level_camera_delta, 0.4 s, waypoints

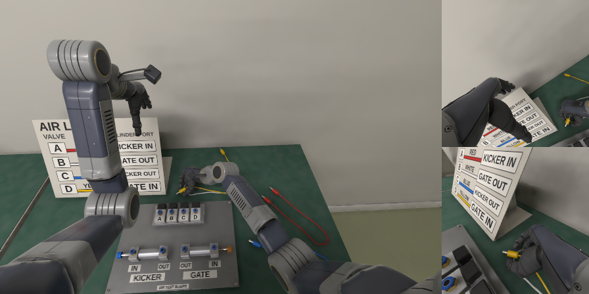R -148 681 401, -46 85 -26, -49 0 87, 15, tips 15 25 124, 15 67 125, 6 43 74, -10 40 66, -21 39 60. L -218 352 436, 0 100 0, 5 0 -100, 96, tips 15 12 123, 21 -106 124, 4 -106 125, -13 -107 122, -28 -104 102. Base. Camera 695, 0 74 68, 100 0 0

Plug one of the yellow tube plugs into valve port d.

R501500499500500500491t499506500i500494500m500500500r500500500l500500500 L500500500500500500500 B500500500
